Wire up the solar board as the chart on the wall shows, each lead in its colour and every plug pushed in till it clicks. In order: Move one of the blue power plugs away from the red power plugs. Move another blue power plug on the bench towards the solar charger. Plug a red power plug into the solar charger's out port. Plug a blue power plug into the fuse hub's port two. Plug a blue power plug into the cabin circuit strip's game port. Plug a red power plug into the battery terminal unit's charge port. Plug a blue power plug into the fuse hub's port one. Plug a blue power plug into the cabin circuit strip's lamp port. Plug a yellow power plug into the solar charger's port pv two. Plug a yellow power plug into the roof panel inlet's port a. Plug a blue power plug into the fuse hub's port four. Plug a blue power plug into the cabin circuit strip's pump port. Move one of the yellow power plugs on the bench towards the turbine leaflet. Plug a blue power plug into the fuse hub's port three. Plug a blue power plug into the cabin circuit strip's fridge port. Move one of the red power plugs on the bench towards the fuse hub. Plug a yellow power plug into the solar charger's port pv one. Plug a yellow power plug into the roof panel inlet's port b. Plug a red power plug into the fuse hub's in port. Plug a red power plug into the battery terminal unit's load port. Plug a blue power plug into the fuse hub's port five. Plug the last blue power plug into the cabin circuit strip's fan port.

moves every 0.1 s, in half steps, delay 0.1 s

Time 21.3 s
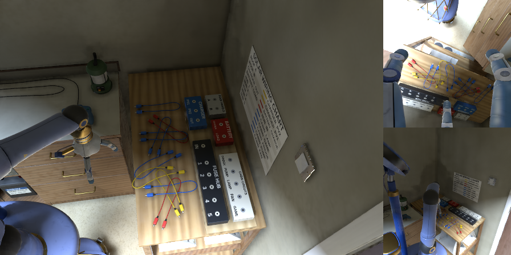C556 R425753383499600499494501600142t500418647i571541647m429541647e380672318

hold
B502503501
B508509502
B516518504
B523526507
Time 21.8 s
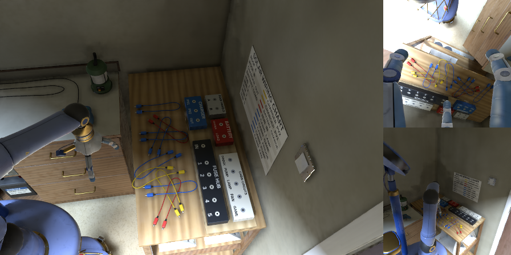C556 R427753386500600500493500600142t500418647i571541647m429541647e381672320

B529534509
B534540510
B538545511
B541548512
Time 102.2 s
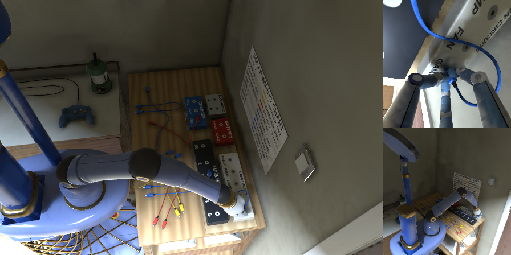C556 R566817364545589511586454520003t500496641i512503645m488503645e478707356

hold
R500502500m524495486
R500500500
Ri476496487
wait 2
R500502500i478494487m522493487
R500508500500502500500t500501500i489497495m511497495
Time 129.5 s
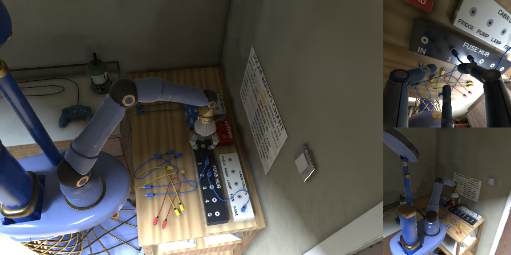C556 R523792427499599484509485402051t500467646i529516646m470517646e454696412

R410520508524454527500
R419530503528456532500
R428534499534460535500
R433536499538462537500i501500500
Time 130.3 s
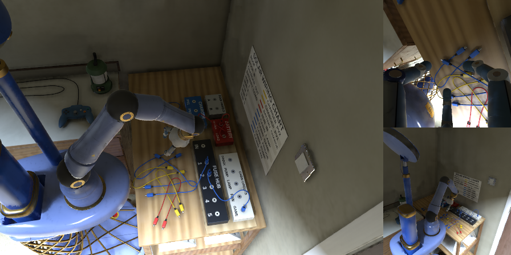C556 R488802430457587523557546432065t500460647i535520646m465520646e460691394

R443560499543478526500
R461566501537484521500
R477560499524490513500
R487546499512496506500
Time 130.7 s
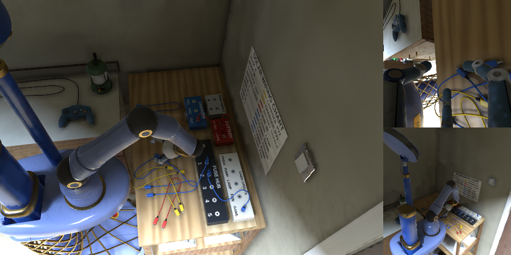C556 R475815430436566540555575464065t500460647i535520646m464520646e477706388

R494528499
R500512500
hold
hold
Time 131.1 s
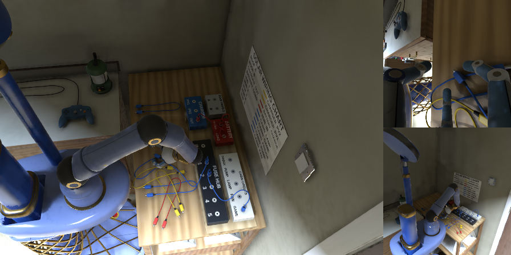C556 R474820430435564541554577466065t500460647i535520646m464520646e479709388

R497504502498502497500t500504500i497499500m502499500
R495508503495502493500t500509500i492496500m507496500
R495508503494502492500t500512500i490494500m510494500
R497508502494502492500t500512500i490494500m510494500
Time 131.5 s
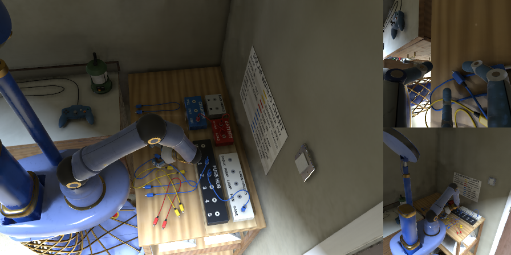C556 R473821431437566541556575465058t500464647i532519646m467519646e478708388

R495508503494502492500t500511500i490494500m510494500
R495508503494502492500t500506500i496498500m509495500
R497512502t500504500i496498500m504498500
R500516500t500501500i499499500
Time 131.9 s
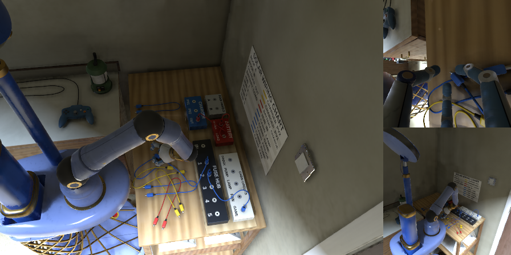C556 R473824432442572539560570460030t500478647i521512647m480512646e477706390

R500516500t500504498i495497498m503498498
R500512500t500501500i498499500m502499500
R500506500t500502499i497499499m502499499
R500502500t500505498i495497498m505497498
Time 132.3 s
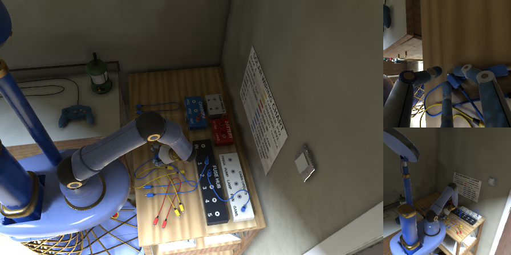C556 R473827432442572538560570460024t500481646i518510646m482510646e478709390

Rt500499501i500500501m500500501
Rt500497501
hold
hold
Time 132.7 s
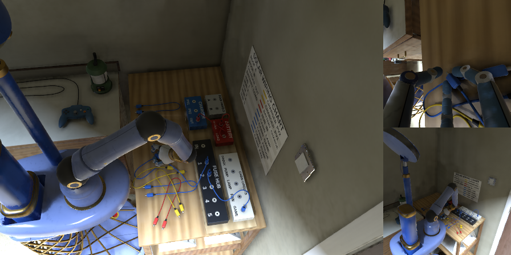C556 R473827432442572539560570460024t500480646i517510647m483510646e478709391

R500498500
R502498499
R505498497
R510500493
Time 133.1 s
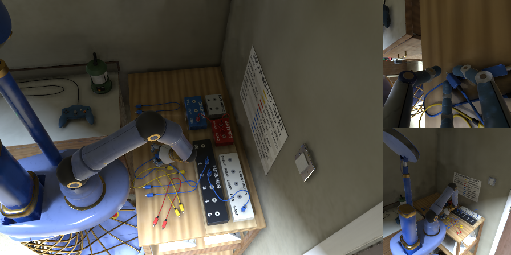C556 R473827431442572538560570460025t500479646i517510647m482510647e478708390

R511500492500498500500
R510500493
hold
R502500499
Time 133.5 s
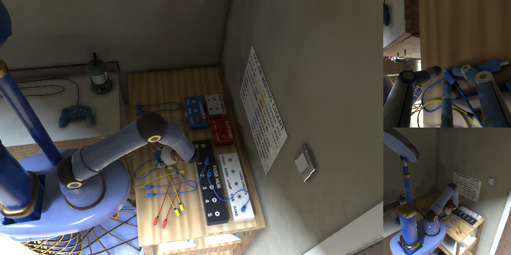C556 R475827430442572538560570461025t500479646i518510647m482510647e479709390

hold
hold
R500504500t500505500i495497500m504498500
R500508500t500510500
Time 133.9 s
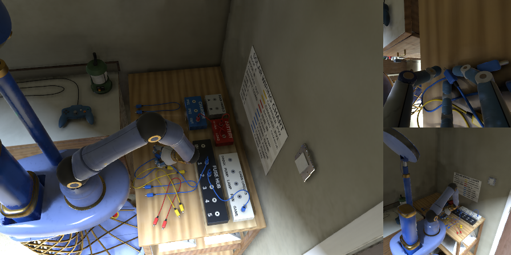C556 R475827430442572538560570461024t500480646i517510647m482510647e479709390

Rt500505500i495497500m505497500
R500502500t500505500i495497500m505497500
Rt500503499i494497498m505497498
R500498500t500511495i484492491m515492492
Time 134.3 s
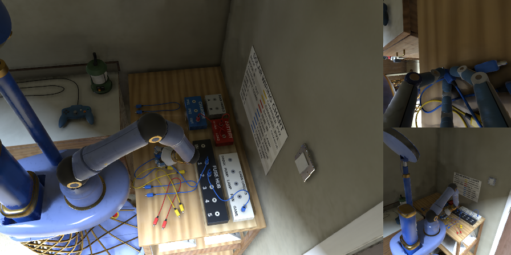C556 R475828430442572538560570461012t500488647i513506648m486507647e479710390

R500490500t500518491i476488484m523488485
R500482500t500514492i479490486m521490487
R499472498t500508495i481492489m518493489
R500462500t500503498i483495491m516495491
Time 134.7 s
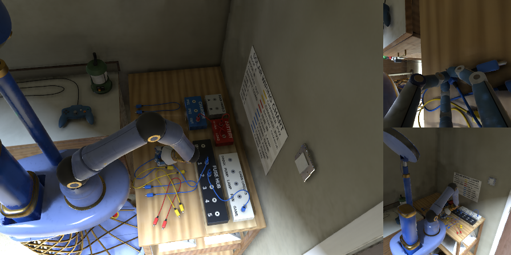C556 R475824430442572538560570461000t500499641i509502645m491502644e477707390

R500458500t500501500i487496493m512496494
R500462500t500501500m511497494
R500510500500500500500t500491505i500503501m499504502
Rt500495503i495500498m504501499
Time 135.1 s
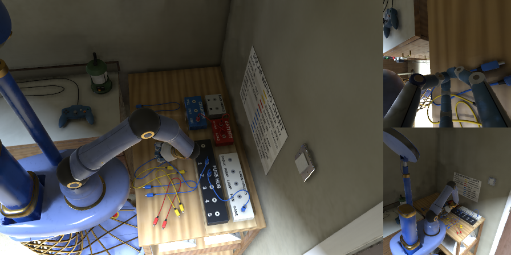C556 R475818430442572538561569461000t500498642i510502645m490503645e474702389

Rt500500501i489497495m510497496
Rt500506497i486494492m513494492
Rm511494493
Rt500495503i502502502m498501502
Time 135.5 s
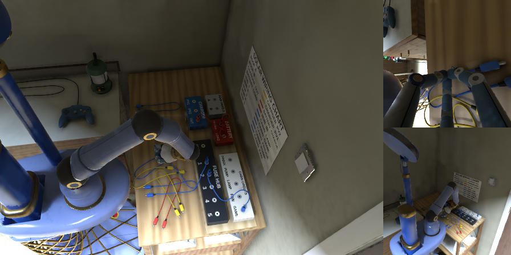C556 R475821430442572538560569461000t500494644i507503645m493504644e476705389

Rt500495503
Rt500490502i507505501m492504501
R500498500t500486500i511507500m489507500
Rt500484500i514509500m485509500
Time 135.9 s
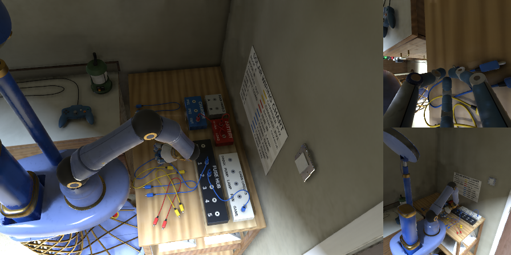C556 R475821430442572538560569461015t500484646i513508646m487507646e476705389

R500498500t500488500
R500490500
R500478500
R500470500
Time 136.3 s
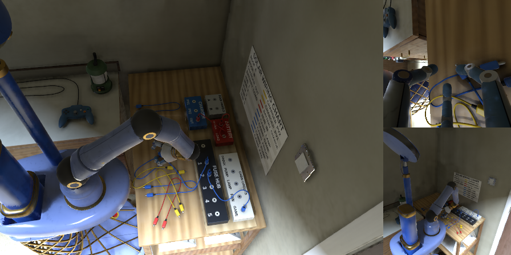C556 R475818430442572538560569461040t500472646i524514647m476514646e474703389

R500468500
R500474500
hold
R500496500
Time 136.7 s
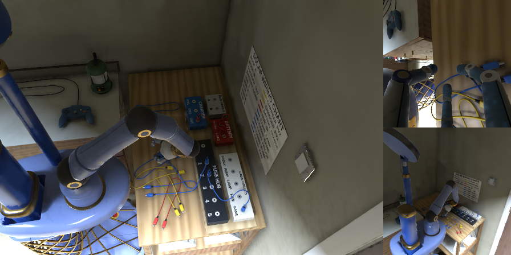C556 R475813430442572538560569461040t500472646i524514647m475514646e472700388

hold
hold
R502482499500504500500t500494500i506503500m495503500
R504464499500512500500t500488500i511506500m490506500
R511468502503530500500t500489500
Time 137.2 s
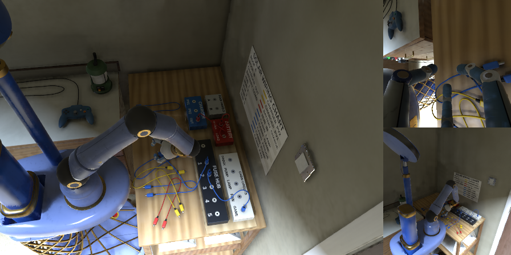C556 R476811430443572539559569459046t500468647i527516647m473516646e469697387

R518488504505546504500
R515522504506550505500
R506550501506544505500
R499552498503528505500m499500500
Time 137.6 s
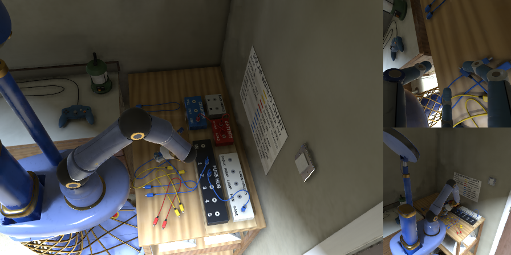C556 R479810431455570556545572446064t500460647i534520647m466520646e469695382

R496542501
R497524502
R500508500502500499500
hold
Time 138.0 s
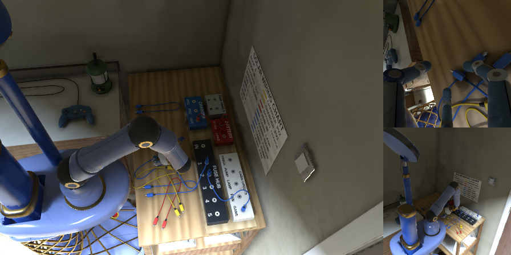C556 R478819432460568562536573442064t500460647i535520647m465520646e475701380

hold
Rt500503500i498498500m502499500
R502502499t500508500i493496500m507496500
R502506499t500512500i490494500m510494500
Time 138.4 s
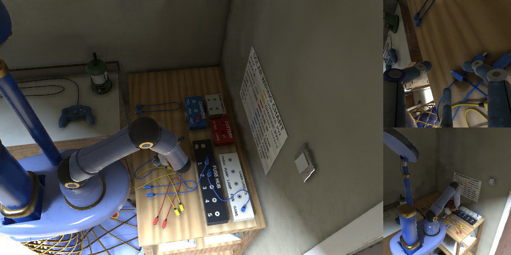C556 R479819432461567562536574443062t500461647i534519647m466519646e475701380

R503508500t500512500i490494500m510494500
R503512500t500512500i489494500m510494500
R502516499t500502499i497498499m503499499
R502518499t500509497i489493496m511494496
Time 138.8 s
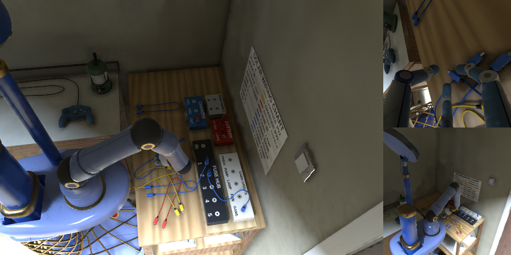C556 R479821432461567562536574443033t500476647i522512647m478513647e476703380

R500518500t500503500i497498500m503498500
R500518500i498499501
R500514500t500500501i499500500m501500500
R500506500t500509497i488493495m511494495
